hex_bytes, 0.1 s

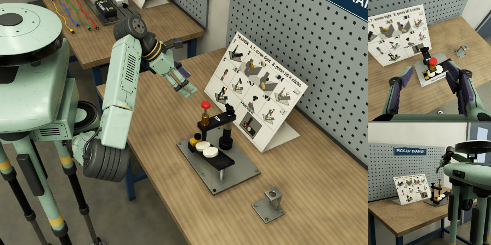R 14 694 913, 64 76 7, 10 1 -100, 76. Base. Camera 1037, 0 69 73, 100 -1 0

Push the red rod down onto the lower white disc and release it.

7FE8017F68027F680211F800800800
